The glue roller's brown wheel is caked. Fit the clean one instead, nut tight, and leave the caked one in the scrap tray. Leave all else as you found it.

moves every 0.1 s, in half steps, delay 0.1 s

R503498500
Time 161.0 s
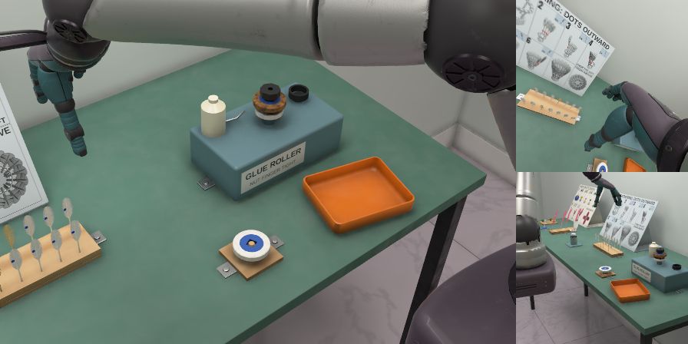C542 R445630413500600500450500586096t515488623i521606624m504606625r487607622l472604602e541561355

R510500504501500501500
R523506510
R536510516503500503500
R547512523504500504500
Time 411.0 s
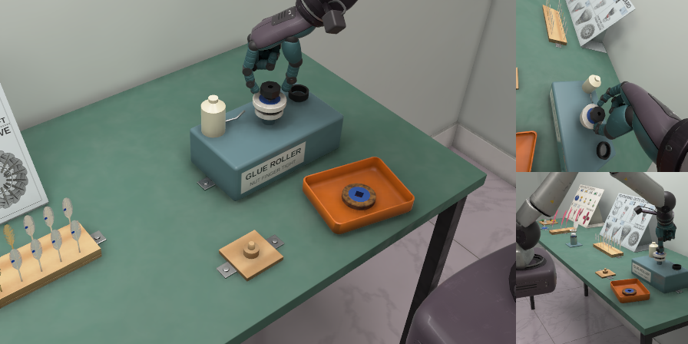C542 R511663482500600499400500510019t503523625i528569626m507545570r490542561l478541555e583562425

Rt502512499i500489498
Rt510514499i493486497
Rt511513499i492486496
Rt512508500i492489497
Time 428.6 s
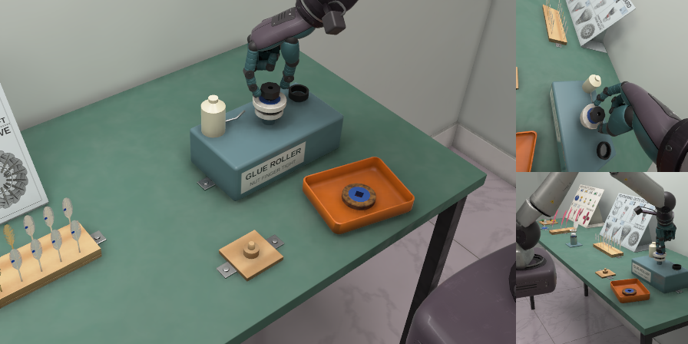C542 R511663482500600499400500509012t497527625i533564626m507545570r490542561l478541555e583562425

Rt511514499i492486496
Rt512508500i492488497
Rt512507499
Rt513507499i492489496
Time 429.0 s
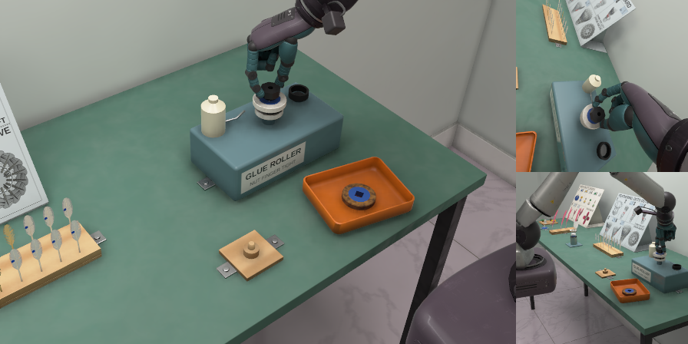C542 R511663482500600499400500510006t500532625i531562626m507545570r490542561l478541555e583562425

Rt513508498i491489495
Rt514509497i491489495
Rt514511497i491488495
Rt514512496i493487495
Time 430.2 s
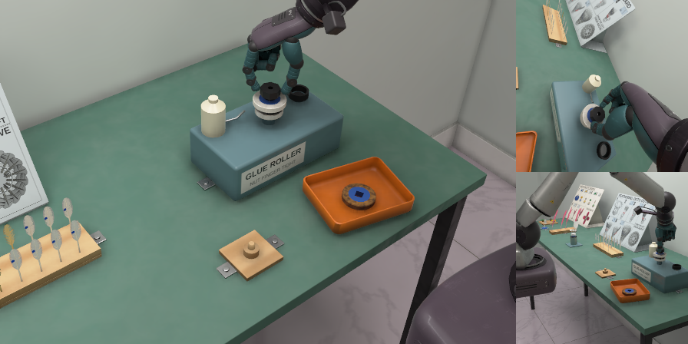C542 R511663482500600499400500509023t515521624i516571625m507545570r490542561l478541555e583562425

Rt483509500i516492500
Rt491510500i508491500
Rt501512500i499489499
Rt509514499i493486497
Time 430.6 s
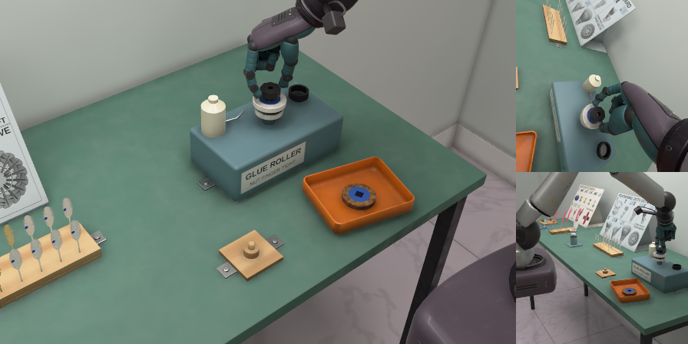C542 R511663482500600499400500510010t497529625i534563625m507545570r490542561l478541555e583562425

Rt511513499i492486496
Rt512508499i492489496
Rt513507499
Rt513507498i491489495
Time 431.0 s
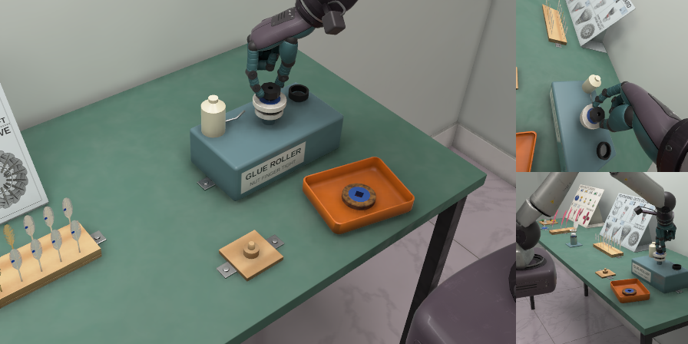C542 R511663482500600499400500510008t501531625i530563626m507545570r490542561l478541555e583562425

Rt514509498i492489495
Rt514510497i491488495
Rt514511497i492488496
Rt513513496i493487496
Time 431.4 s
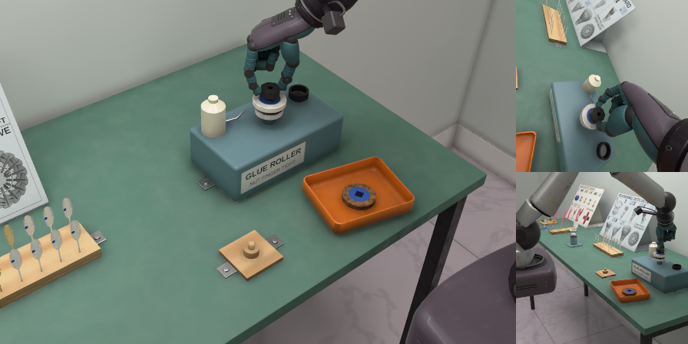C542 R511663482500600499400500509015t508526625i521567626m507545570r490542561l478541555e583562425

Rt512514496
hold
Rt503498500i498502500
Rt501495500i498504500
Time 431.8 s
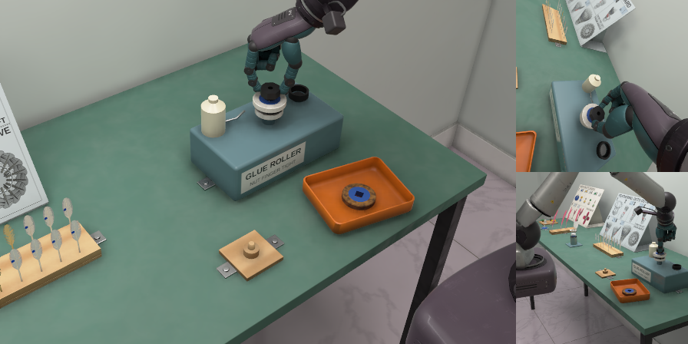C542 R511663482500600499400500510017t517525625i515568626m507545570r490542561l478541555e584562425

Rt499495500i500504500
Rt492498500i507501500
Rt484503500i514497500
Rt481508500i517493500
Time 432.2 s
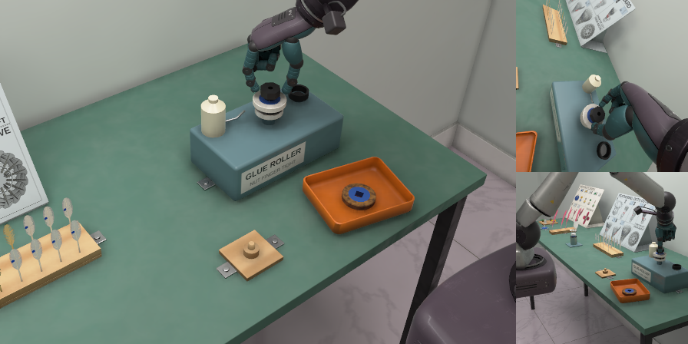C542 R511663482500600499400500510022t509521625i522571626m507545570r490542561l478541555e583562425

R501500499t487510499i512491499
Rt498511499i503490498
Rt508513499i495488497
Rt511513499i491486496
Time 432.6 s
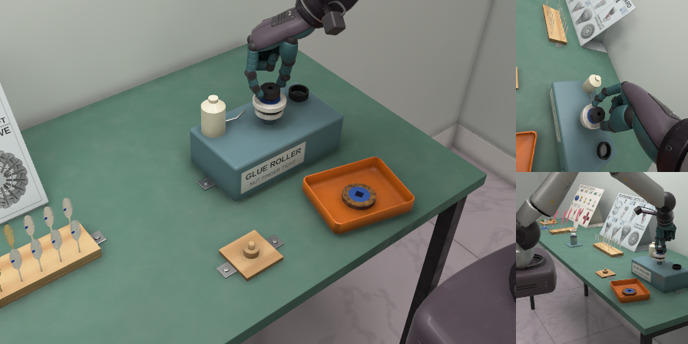C542 R511663482500600499400500510006t498532624i533561625m507545570r490542561l478541555e583562425

Rt512508500i492489497
Rt512507500
Rt513507499i493489496
Rt513509498i492489496
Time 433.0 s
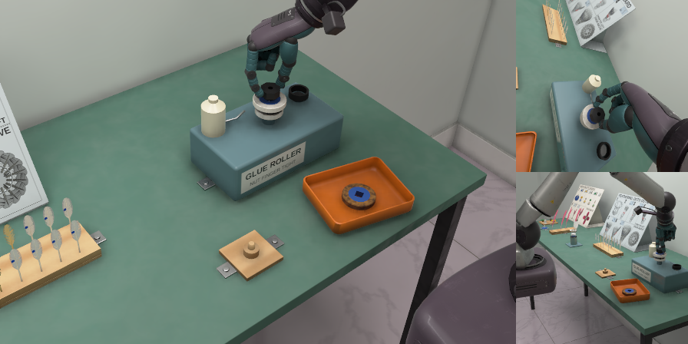C542 R511663482500600499400500509008t501531625i529563626m507545570r490542561l478541555e583562425

Rt514509497i491489495
Rt515511496i492488495
Rt514512496i493487495
Rt513514496i495486496
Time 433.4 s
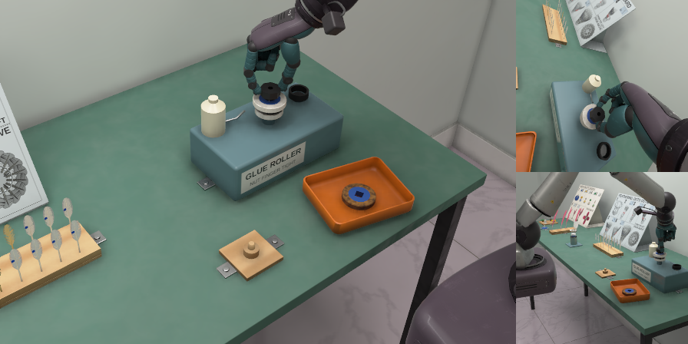C542 R511663482500600499400500510015t510526624i520567625m507545570r490542561l478541555e583562425

hold
Rt504499500i497501500
Rt502496500i499503500
Rt501495500i499504500
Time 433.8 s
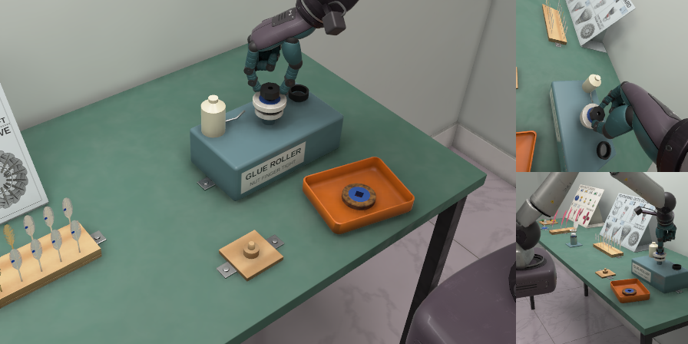C542 R511663482500600499400500510019t516523625i515569625m507545570r490542561l478541555e584562425

Rt495497500i504502500
Rt487501500i512499500
Rt482506500i517494500
Rt484509500i515492500
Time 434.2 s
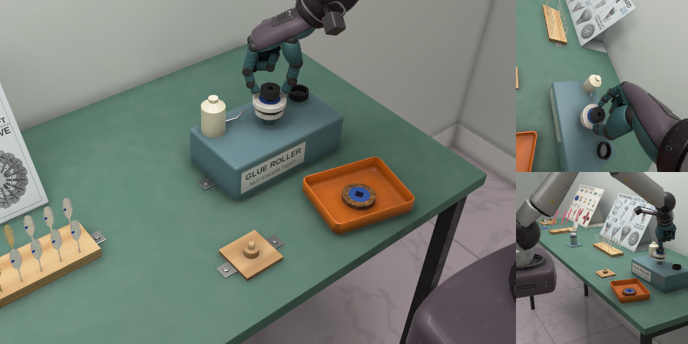C542 R511663482500600499400500509020t505522625i526569626m507545570r490542561l478541555e583562425

Rt493510500i507491499
Rt504512500i498489498
Rt510514499i492486497
Rt513509500i492488497
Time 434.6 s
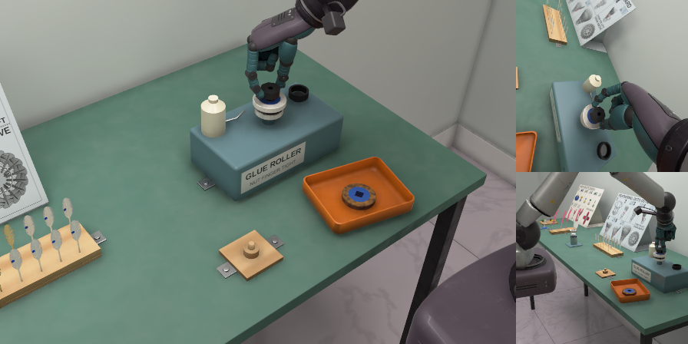C542 R511663482500600499400500510006t499532625i532561625m507545570r490542561l478541555e583562425

Rt512508499
Rt512508499i492489496
Rt513509498i492489495
Rt514509497i491489495
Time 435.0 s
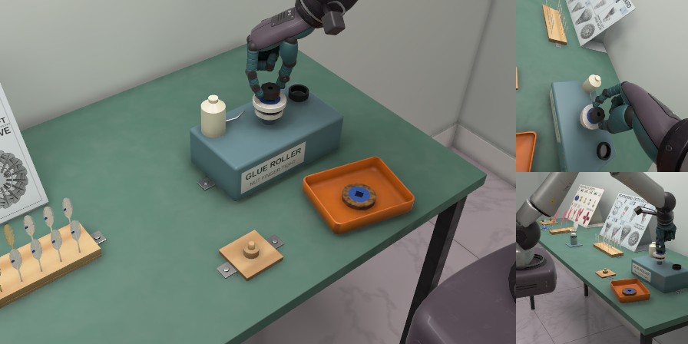C542 R511663482500600499400500509010t502530625i529563626m507545570r490542561l478541555e583562425

Rt514511497i491489495
Rt514512496i491488495
Rt513514496
Rt511515496i497486496
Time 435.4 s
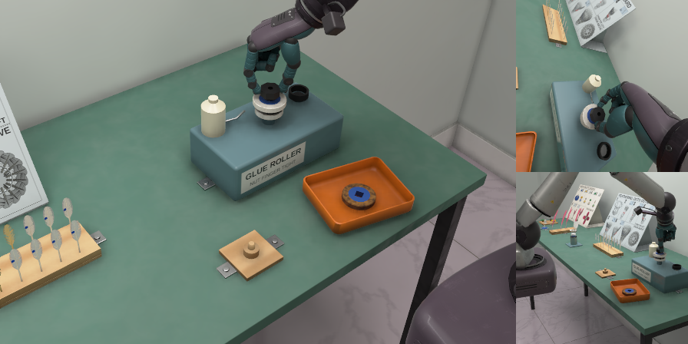C542 R511663482500600499400500509016t513525625i518567625m507545570r490542561l478541555e583562426

Rt504500500i497500500
Rt503497499i498502500
Rt502495500i499504500
Rt498497500i501503500
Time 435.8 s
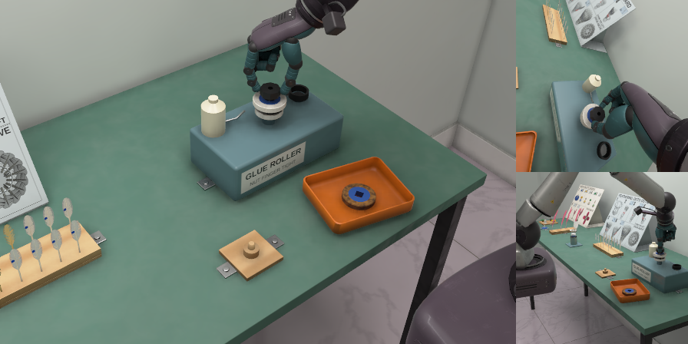C542 R511663482500600499400500509020t517522625i515570625m507545570r490542561l478541555e583562425

Rt490499500i509501500
Rt483504500i516496500
Rt482508500i517492500
Rt489510500i510491500
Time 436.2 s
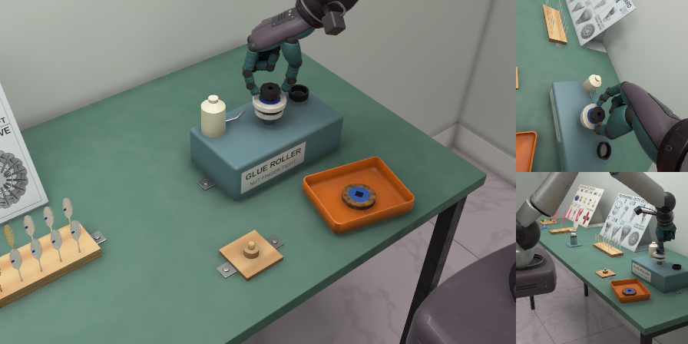C542 R511663482500600499400500509018t501524625i530568626m507545570r490542561l478541555e583562425

Rt500512499i501489498
Rt509514499i494487497
Rt511514499i491486496
Rt512508500i492489497
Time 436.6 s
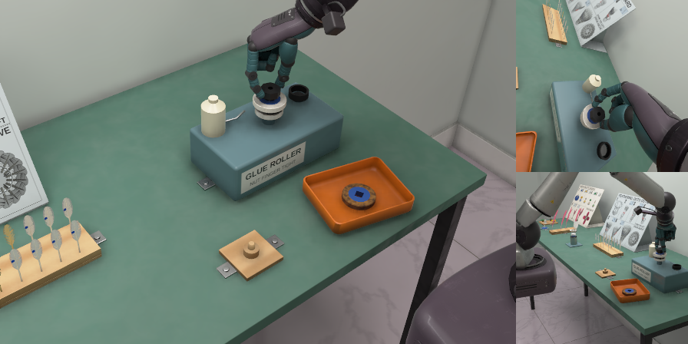C542 R511663482500600499400500510005t499533625i532561625m507545570r490542561l478541555e583562425

Rt512507499i492489496
Rt513508499i492489496
Rt514509497i492489495
Rt514510497i492489495
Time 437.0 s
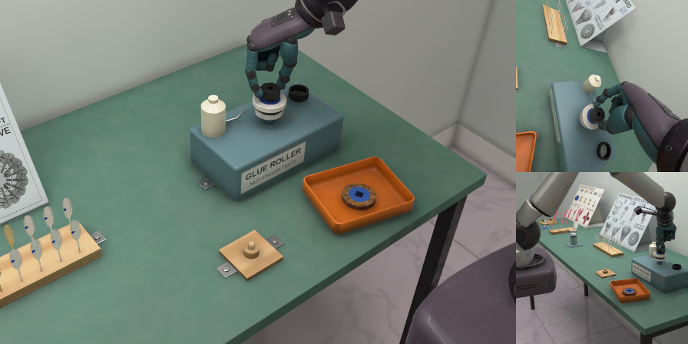C542 R511663482500600499400500509010t503529625i527564626m507545570r490542561l478541555e583562425

Rt514511496i492488495
Rt513512496i492487495
Rt512514496i494486496
Rt510515496
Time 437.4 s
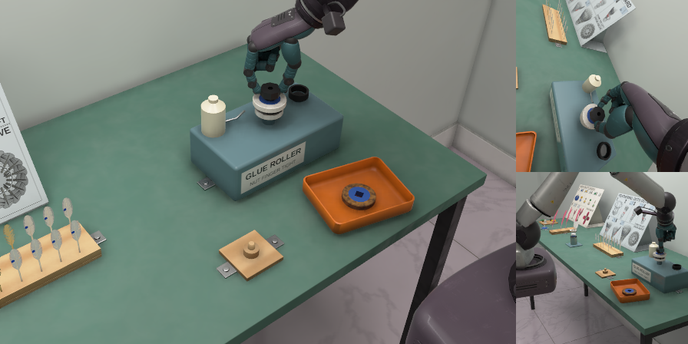C542 R511663482500600499400500509016t513525625i516567625m507545570r490542561l478541555e583562426

Rt504498500i498501500
Rt502495500i500504500
R501498499t500495500
Rt494498500i506502500
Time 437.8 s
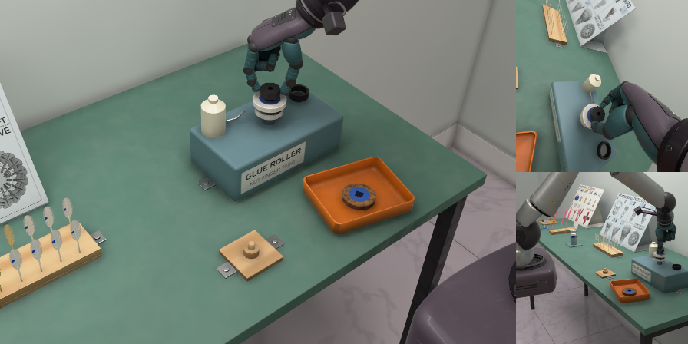C542 R511663482500600499400500509021t517521625i515571625m507545570r490542561l478541555e583562425

Rt485502500i513498500
Rt481507500i517493500
Rt485509500i513491500
Rt496510500i505491499
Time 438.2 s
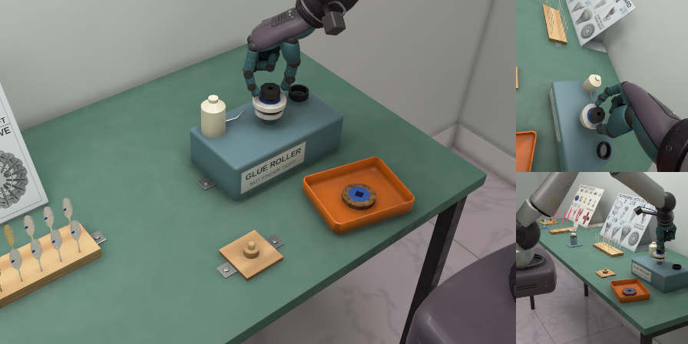C542 R511663482500600499400500509015t498526625i532565626m507545570r490542561l478541555e583562426

Rt506513499i496488497
Rt511515499i492486496
Rt512509500i492488497
Rt512508499
